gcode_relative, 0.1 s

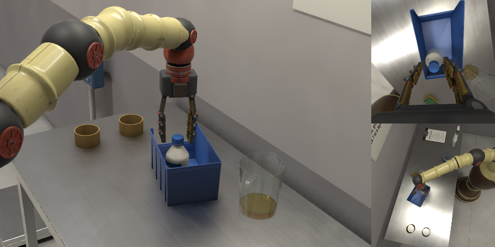R 735 418 181, -1 0 -100, 92 -38 -1, 60. Camera 81 -655 845, 48 75 -45, 85 -53 2

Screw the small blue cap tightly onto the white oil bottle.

G91 G1 X-1.2 Y-3.0 Z0.8 A0.5 B-0.3 C-0.5 S99.7
